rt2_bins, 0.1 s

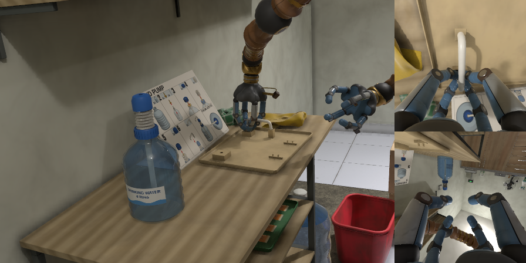R 323 -61 164, 28 96 3, -76 20 62, 60, tips 0 -40 179, 40 0 179, 0 39 179, -40 0 179. L 709 -146 43, 9 9 -99, -74 68 -1, 12, tips 0 16 178, 16 0 178, 0 -15 178, -15 0 179. Camera -125 1329 615, 56 -76 -32, -82 -56 -10

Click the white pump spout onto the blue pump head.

0 128 128 128 128 128 128 177 128 128 128 128 128 128 128 128 128 128 128 128 127 127 131 128 128 128 255 128 128 128 128 128 128 128 128 128 128 128 128
